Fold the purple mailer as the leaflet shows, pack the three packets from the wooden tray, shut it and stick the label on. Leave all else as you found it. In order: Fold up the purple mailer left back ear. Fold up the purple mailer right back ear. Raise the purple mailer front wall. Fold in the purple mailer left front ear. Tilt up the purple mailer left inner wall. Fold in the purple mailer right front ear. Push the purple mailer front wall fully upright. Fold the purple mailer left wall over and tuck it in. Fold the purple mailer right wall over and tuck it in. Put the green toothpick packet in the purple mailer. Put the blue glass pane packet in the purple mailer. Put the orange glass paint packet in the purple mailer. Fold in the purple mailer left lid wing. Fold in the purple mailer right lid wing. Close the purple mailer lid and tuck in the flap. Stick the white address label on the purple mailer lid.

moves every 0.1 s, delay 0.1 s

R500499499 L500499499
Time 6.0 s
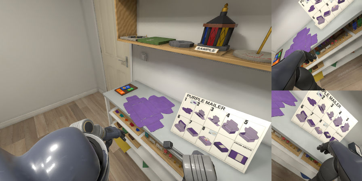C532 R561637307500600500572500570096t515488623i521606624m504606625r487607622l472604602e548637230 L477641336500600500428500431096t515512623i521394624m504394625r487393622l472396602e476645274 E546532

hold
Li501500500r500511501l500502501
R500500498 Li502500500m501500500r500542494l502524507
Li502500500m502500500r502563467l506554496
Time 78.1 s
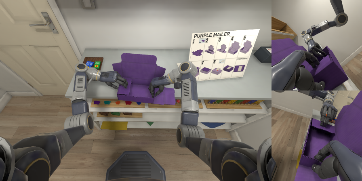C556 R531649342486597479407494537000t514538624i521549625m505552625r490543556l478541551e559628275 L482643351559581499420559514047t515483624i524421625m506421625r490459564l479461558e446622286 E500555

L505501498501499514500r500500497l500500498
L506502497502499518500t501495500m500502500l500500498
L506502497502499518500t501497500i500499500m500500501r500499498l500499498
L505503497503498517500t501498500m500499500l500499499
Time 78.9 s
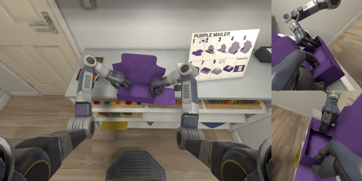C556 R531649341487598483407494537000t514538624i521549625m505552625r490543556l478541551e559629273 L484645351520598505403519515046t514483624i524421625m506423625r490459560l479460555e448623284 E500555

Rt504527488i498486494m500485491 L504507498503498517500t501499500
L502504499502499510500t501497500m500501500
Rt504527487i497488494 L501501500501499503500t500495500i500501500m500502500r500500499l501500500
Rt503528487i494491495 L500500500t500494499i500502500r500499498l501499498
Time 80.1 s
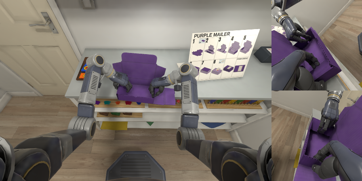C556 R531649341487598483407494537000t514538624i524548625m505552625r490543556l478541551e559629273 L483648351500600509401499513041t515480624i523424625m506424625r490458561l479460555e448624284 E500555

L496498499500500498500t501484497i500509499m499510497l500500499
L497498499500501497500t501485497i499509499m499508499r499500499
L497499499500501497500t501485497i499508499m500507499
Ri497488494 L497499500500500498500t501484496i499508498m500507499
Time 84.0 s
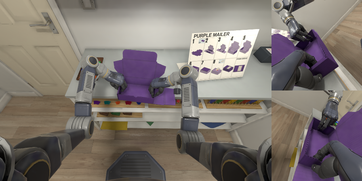C556 R531649342488599491407492536000t515538624i524549625m508552625r490543556l478541551e559630271 L480649352510599507402509515005t515463623i523443624m506443624r490457555l478458551e446623285 E500555

Rt507525489m497484490 Lt500502500i500498500m500498500
L500513498t500502500i500496500m500496500r500500501
Lt500502500i500495500m500496500
Lt500507500i500493501m500493501r500501504l501502502
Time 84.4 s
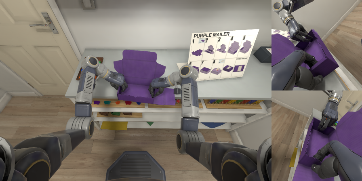C556 R531649342488599490407492536000t515538624i524549625m507552625r490543556l478541551e559630271 L480649352511599508402509515011t515467624i523441624m506441624r490457554l478458551e446624284 E500555

Lt500508500m500493501r500504507l500501503
Li500496501r500503512l501502506
Lt500503500r499502513l500501504
L499512498i501498500r499500512
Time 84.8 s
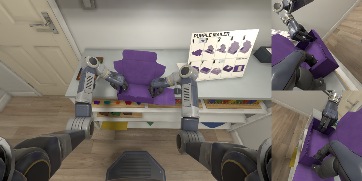C556 R531649342488599491407492536000t515538624i524549625m506552625r490543556l478541551e559630271 L480649352511599509402509515026t515474624i523434625m506433625r490460556l478460554e446624284 E500555

L500507498r499500512l500500502
L500502498m500499500r500499511
L501496498r500498511
L501492498r500496509l501500501
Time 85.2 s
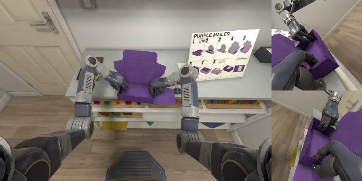C556 R531649342488599490407492536000t515538624i524549625m506552625r490543556l478541551e559630271 L480648352511599508402510515028t515475624i524432625m506432625r490462566l478460558e446623284 E500555

L501493498r500498507
Lr500501499
Lr500501493l500501501
Lr500501492
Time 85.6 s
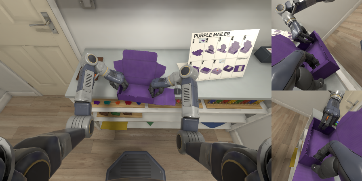C556 R531649341488599490407492536000t515538624i524549625m506552625r490543556l478541551e559630270 L480646351510599506402509515028t515475624i524432625m506431625r490459575l479460559e446623285 E500555

hold
Lr500500498
hold
L499499498r500500499
hold
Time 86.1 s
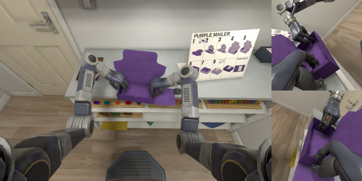C556 R531649341488599490407492536000t515538624i524549625m506552625r490543556l478541551e559630270 L480646351510599506402509515028t515475624i524432625m506431625r490460567l479461560e446623285 E500555

hold
hold
R499500499t504513495i498494497m499492495 L500491500t500501500i500498500m500499500
R499496499t499500500i500499500m500499500 L500483500
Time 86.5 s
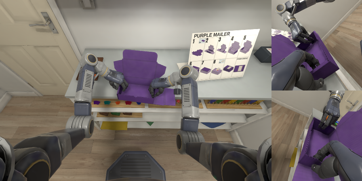C556 R531649341488599490407492536000t515538624i524549625m506552625r490543556l478541551e559630270 L480645351510599505401509515028t515475624i524432625m506431625r490460566l479461560e446623285 E500555

R499484500t500499500i500501500m500501500 L500481499
R500470500t500498500i500502500m500503500 L501483498
R503462498502501500500t500497500i501507501m500504500 L504485499500498501500
R507462497503504502500t500493500i501513501m500509500r500499502l500499501 L507487499499495501500
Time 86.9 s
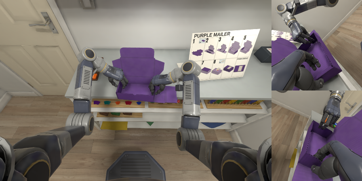C556 R531640341488599491407492536003t515535624i525552625m506554625r490543556l478541551e559629272 L480638351510599506401509514031t515476624i524430625m506430625r490460566l479461560e446621287 E500555

R514475495505508504500t500485500i500517500m500516500r500497503l501497503 L510491499498492501500
R520489493508512506500t500481500i499516499m500517500r500498506l501498505 L512495500498491502500
R523495491509514507500t500487500i499515499m500515500r500499504 L513498500498490502500
R523497491509514507500i499510500m500509500 L513499500499490502500
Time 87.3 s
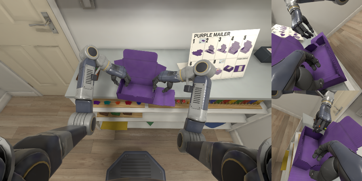C556 R538631339481598503414482547037t515519624i525570625m506571625r490540561l479539555e560630270 L484634351506600504400506502031t515476624i524430625m506430625r490460566l479461560e448621287 E500555

R522498491510514507500i499505500r500500502l500501503 L513499499499490502500
R521499491510514507500r500500502 L513499500499490502500
R517503490509514507500r500500502l500500503 L514499500498490502500
R512509488509514507500r500500502 L513500500498490502500
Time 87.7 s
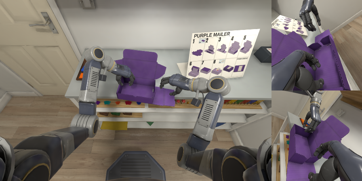C556 R547630336473594522429465561047t515515624i524577625m506578625r490540563l479540558e558635256 L490634351503600502401503486031t515476624i524430625m506430625r490460566l479461560e451622286 E500555

R507516487510514507500r500500502 L512503499499491501500
R504519486510514507500r500500502 L509506499499492501500
R503520486510514507500 L506515499
R503521486510514507500 L503524499
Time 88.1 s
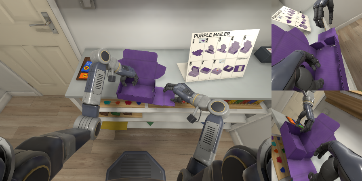C556 R550637332470586541447449568047t515515624i524577625m506578625r490540566l479539559e553636234 L495636351500600500403500474031t515476624i524430625m506430625r490460566l479461560e453623284 E500555

R503521487510515506500 L500529500500500500500
R503522488510515506500 L499528500
R504528492510513506500 L499526499
R507531499510512506500 L500523499
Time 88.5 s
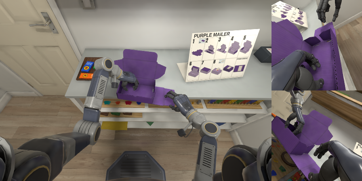C556 R551646327473575560468434568047t515515624i524577625m506578625r490540566l479539559e546630212 L495649352500600500403500474031t515476624i524430625m506430625r490460566l479461560e453626280 E500555

R507522512506508503500 L500519500
R505509522 L500514499
R502502517 L499513498
R501501506500500500500 Lt499498500i499501500m500501500
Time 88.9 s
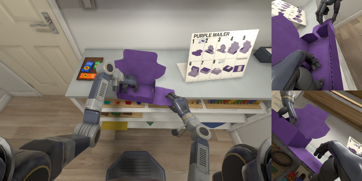C556 R554654334476569568477428565047t515515624i524577625m506578625r490540566l479539559e545630213 L496653353500600501404501474031t516477624i524430625m506430625r490460566l479461560e453627279 E500555

R500500501t500501500 Lt500493499i499503500m500503499r500499498l500499498
Lt500487498i499506499m500505498r500500497l501500497
R499497501 Lt501486498m500505499r500500497l501499497
R497487500500501500500 Lt501487498r500500497l501499497
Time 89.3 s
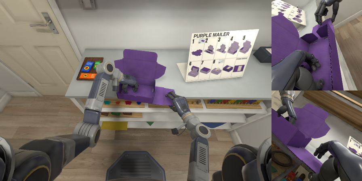C556 R554654335476569568477428565047t515515624i524577625m506578625r490540566l479539559e546630215 L495653353500600501404501474028t516476624i524431625m506434624r490460564l479461557e453627279 E500555

R495476499499501499500 Lt500489498m500501500r500500497
R492467501496498499500 Lt499493499i500499500m500498500r500500497l500500498
R490461505494494498500t501501500 Lt499496500i500498501m500497501r500500497l500500498
R485461507491491496500 Lt499498500i500497501m500497501
